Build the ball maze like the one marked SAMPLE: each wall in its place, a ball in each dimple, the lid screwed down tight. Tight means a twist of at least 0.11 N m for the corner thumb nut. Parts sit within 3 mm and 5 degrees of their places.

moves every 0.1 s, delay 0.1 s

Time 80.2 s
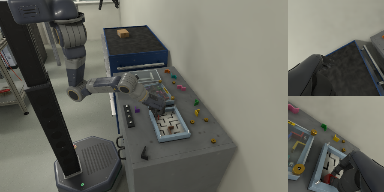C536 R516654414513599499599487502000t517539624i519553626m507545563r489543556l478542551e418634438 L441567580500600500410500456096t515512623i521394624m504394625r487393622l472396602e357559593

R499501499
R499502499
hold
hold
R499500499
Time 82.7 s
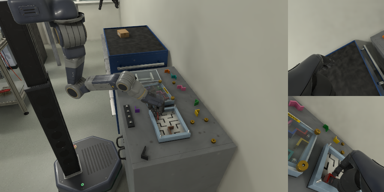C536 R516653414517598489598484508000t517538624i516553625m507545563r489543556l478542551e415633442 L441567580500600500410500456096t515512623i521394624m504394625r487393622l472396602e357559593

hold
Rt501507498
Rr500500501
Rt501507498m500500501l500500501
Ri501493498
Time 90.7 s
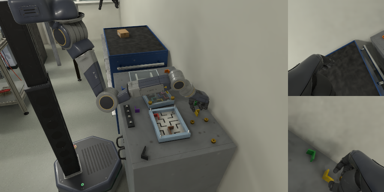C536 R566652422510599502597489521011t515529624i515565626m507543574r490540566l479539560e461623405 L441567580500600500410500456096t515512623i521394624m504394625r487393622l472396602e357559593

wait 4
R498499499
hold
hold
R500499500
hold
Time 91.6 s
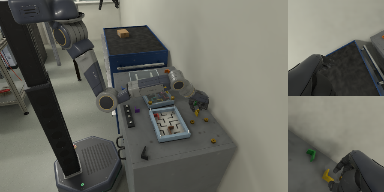C536 R565652422510599502597489521011t515529624i515565626m507543574r490540566l479539560e461624405 L441567580500600500410500456096t515512623i521394624m504394625r487393622l472396602e357559593

R499502500500501500500
R499507500
R500510501
R501511500e501499498
R500508500500501500500
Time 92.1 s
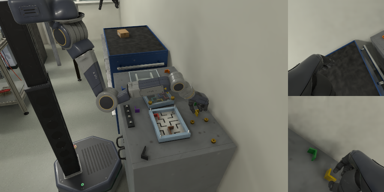C536 R566656423510599502597490520011t515529624i515565626m507543574r490540566l479539560e460624405 L441567580500600500410500456096t515512623i521394624m504394625r487393622l472396602e357559593

R499503499
R499500500500500500500
hold
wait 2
R499498499500499500500t500504500i500495500
Ri500494500
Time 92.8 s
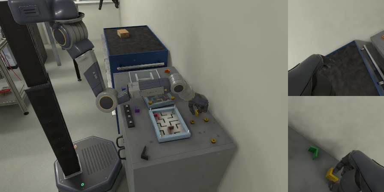C536 R566657423510599502598490519010t515529624i515565626m507543574r490540566l479539560e460624405 L441567580500600500410500456096t515512623i521394624m504394625r487393622l472396602e357559593

Rt500504500i500493500
Rt500504500i501493500
Rt500504500i501493500
Rt500504500i501493499
Rt500504500
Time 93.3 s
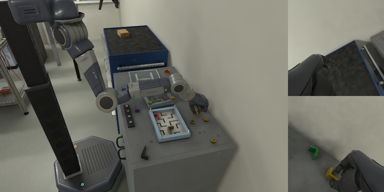C536 R566656422510599502597490520000t515535624i516555626m507543574r490540566l479539560e460624405 L441567580500600500410500456096t515512623i521394624m504394625r487393622l472396602e357559593

Rt500501500
Rt501505498i501494498m500500499r500500499l500500499
Rt501507497i502492497m500500497r500500497l500500497
Rl501500497
Rm500500497r500500497
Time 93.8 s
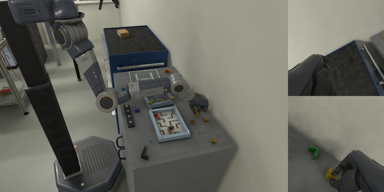C536 R566656422510599502597490520000t515536624i517552625m507544572r490540564l479539558e460624405 L441567580500600500410500456096t515512623i521394624m504394625r487393622l472396602e357559593

Ri500493498m500500497r500500497l501500497
Rm500500497
Rm500500497r500500497l500500498
R499499500
R499496500m500500497r500501498l500501499
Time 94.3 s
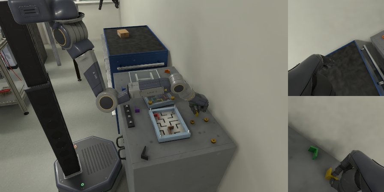C536 R566656422510599502597490520000t515536624i517552626m507544567r490540560l479539554e460624405 L441567580500600500410500456096t515512623i521394624m504394625r487393622l472396602e357559593

R499492500
R499488500
R499484500t501507498m500501499r500501498l500501499
R497479499500498500500
R494475499500495500500
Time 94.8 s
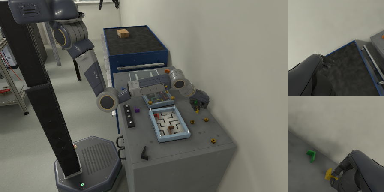C536 R566650423510599502597490520000t515536624i517552626m507544564r490541558l479540553e461623404 L441567580500600500410500456096t515512623i521394624m504394625r487393622l472396602e357559593

R490474498500491500500
R485476498500486500500
R483485497500484500500
R483494497500483500500
R483499498500483501500
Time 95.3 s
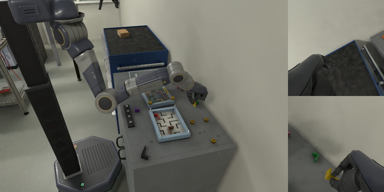C536 R559640422510599504590490542000t515536624i517552626m507545564r490541558l479541552e461621400 L441567580500600500410500456096t515512623i521394624m504394625r487393622l472396602e357559593

R483499498501483501500
R483499498501483500500
R483500498500483500500
R483500498500483501500
R483499498500483501500e500496491
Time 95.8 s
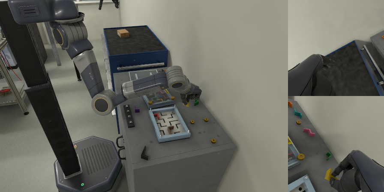C536 R549640421507600507570490571000t515536624i517552626m507545564r490541558l479541552e459621397 L441567580500600500410500456096t515512623i521394624m504394625r487393622l472396602e357559593

R483500498500484500500e499496491
R483501498500484500500
R483500498500483500500
R482500499500483500500
R483500499500483501500
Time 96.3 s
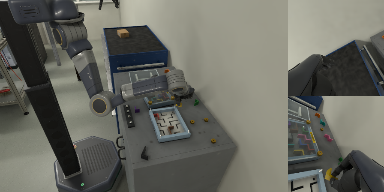C536 R540640421505599508544490589000t515536624i517552626m507545564r490541558l479541552e458620393 L441567580500600500410500456096t515512623i521394624m504394625r487393622l472396602e357559593

R483500498500483501500
R483499498500483500500
R483499498500483500500
R483500498500483500500
R483503499500484500500
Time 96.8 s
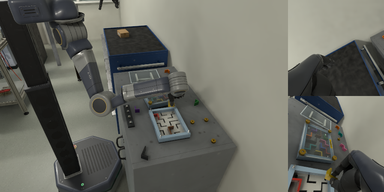C536 R532640420502600509516490598000t515536624i517552626m507545564r490541558l479541552e459618392 L441567580500600500410500456096t515512623i521394624m504394625r487393622l472396602e357559593

R484509499500485501500
R486515499499487501500
R492514500500493500500
R497511500500498500500
R499506499
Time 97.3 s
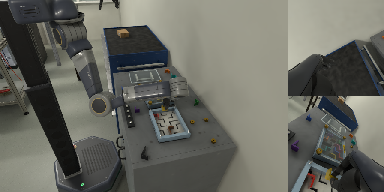C536 R525646420500600509495491599000t515536624i517552626m507545564r490541558l479541552e458619392 L442567580500600500410500456096t515512623i521394624m504394625r487393622l472396602e357559593

hold
hold
R498503499503499501500
R498506498505497501500
R498508498
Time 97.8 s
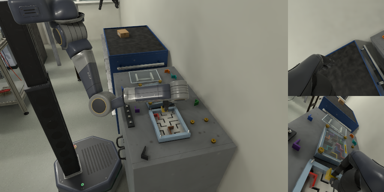C536 R525648419499599513493487599000t515536624i517552626m507545564r490541558l479541552e458618392 L441567580500600500410500456096t515512623i521394624m504394625r487393622l472396602e357559593

R499508499501499500500
R498509500
R498508501
R498505500
R499503500
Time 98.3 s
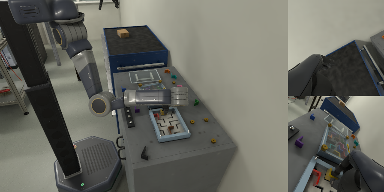C536 R525653420499599514492486599000t515536624i517552626m507545564r490541558l479541552e458619393 L441567580500600500410500456096t515512623i521394624m504394625r487393622l472396602e357559593

hold
hold
hold
R500500500499499501500
R500500500499499502500t502507498r500501500
hold
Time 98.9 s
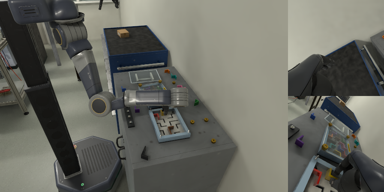C536 R525653420498599513491487599000t515536624i517552626m507545564r490541558l479541552e458619393 L441567580500600500410500456096t515512623i521394624m504394625r487393622l472396602e357559593

hold
R500500499
R500501499
hold
R499501500
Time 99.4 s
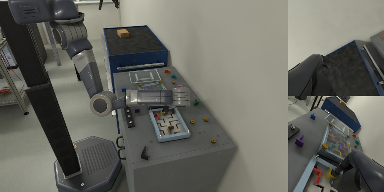C536 R525654419497599513491487599000t515536624i517552626m507545564r490542558l479541552e459619392 L441567580500600500410500456096t515512623i521394624m504394625r487393622l472396602e357559593

R499501500
hold
hold
R499500499500499500500
R499501499501498500500
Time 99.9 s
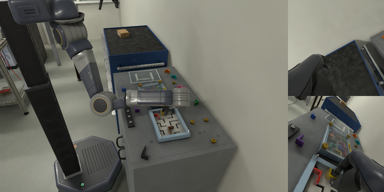C536 R525654420497599513491487599000t515536624i517552626m507545564r490542558l479541552e459619393 L441567580500600500410500456096t515512623i521394624m504394625r487393622l472396602e357559593

R499501500501498500500
R498501500501498500500e501498497
hold
R499500499
hold
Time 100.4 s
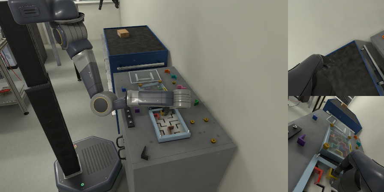C536 R525655420496599514488486598000t515536624i517552626m507545564r490542558l479541552e460618392 L442567580500600500410500456096t515512623i521394624m504394625r487393622l472396602e357559593

hold
Rt502505499i501495498
Rt500502500i500498500
Rt500499500i500501500
Rt500498500i500502500
Rt500497500i500502500
hold
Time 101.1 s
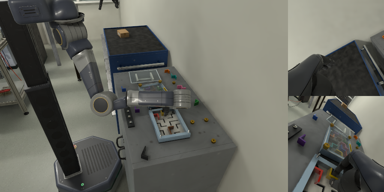C536 R525655419496599514488486598000t515534624i516554626m507545564r490542558l479541552e460618392 L441567580500600500410500456096t515512623i521394624m504394625r487393622l472396602e357559593

Rt500499500i499503500m500500501r500500501l500500501
Rt500502500i499504500m500501503r500498503
Rt500503500m500501504r500497504l501498503
Rt500502500m500499507r500497504l501497503
Rm500498505r500500502l501498503
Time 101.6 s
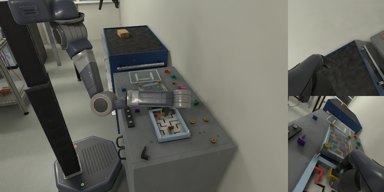C536 R525655419496599514488486598002t515535624i516557626m507545567r490540560l479540554e460618392 L441567580500600500410500456096t515512623i521394624m504394625r487393622l472396602e357559593

R499499500m499499504r500500502l500500502
R499495500
R499491499i500502500r500500502l500500501
R499487499i500501500l500500501
R500483501m500500501r500501501l500500501
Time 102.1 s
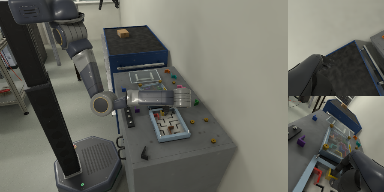C536 R525652419496599514488486598001t515535624i516558626m506544573r490539564l479538558e460617391 L442567580500600500410500456096t515512623i521394624m504394625r487393622l472396602e357559593

R502477505500501499500r500501501
R505474510500501498500t500495500i499504500l500501501
R512478521500501497500t500493500i499507500r500500501
R519486533500501495500l500500501
R522494540500502494500
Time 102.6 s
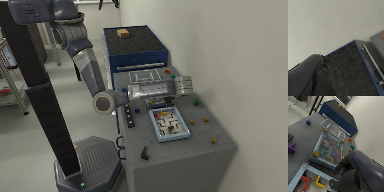C536 R528642424499599514489486598006t515531624i515562625m506544574r490540565l479539559e463616392 L441567580500600500410500456096t515512623i521394624m504394625r487393622l472396602e357559593

R523498542500503494500e514497512
R524500541500503494500e515495512
R524500540500502493500
R524500540500502493500
R524499540500502494500
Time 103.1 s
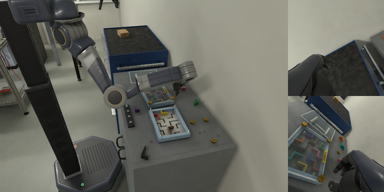C536 R544640449511599513491488599011t515528624i515565626m506544574r490540566l479539559e474613401 L442567580500600500410500456096t515512623i521394624m504394625r487393622l472396602e357559593

R524499540500503494500
R523501540500503493500
R521507538500502493500
R519514535500502494500
R513520524500502496500
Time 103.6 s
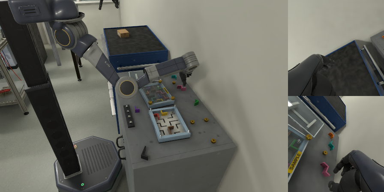C536 R556642469521597512494489599011t515528624i515565626m506544574r490540566l479539559e481610410 L442567580500600500410500456096t515512623i521394624m504394625r487393622l472396602e357559593

R506523511500501497500
R501520503
R499514499e499501500
R499507498e501499498
hold
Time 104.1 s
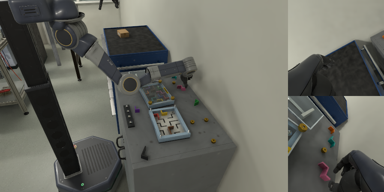C536 R560652476525596511495490599011t515528624i515565626m506544574r490540566l479539559e482611414 L441567580500600500410500456096t515512623i521394624m504394625r487393622l472396602e357559593

hold
hold
R498503500
R497507500
R497509500
R498508500
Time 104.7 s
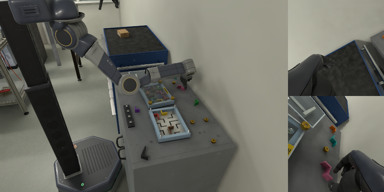C536 R559654477526596511495490599011t515528624i515565626m506544574r490540566l479539559e481611414 L441567580500600500410500456096t515512623i521394624m504394625r487393622l472396602e357559593

R499504500
hold
hold
Rt500504500i500495500
hold
Rt500504500i501494500
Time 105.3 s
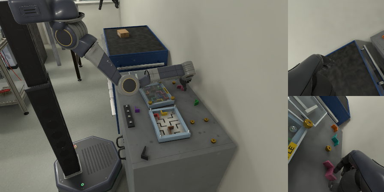C536 R559656477526596511495490599008t515530624i515563626m506544574r490540566l479539559e481612415 L441567580500600500410500456096t515512623i521394624m504394625r487393622l472396602e357559593

R499500499t500504500i501494500
Ri501494500
Rt500503500i501494500
Rt500504500i501494499
Rt500504500
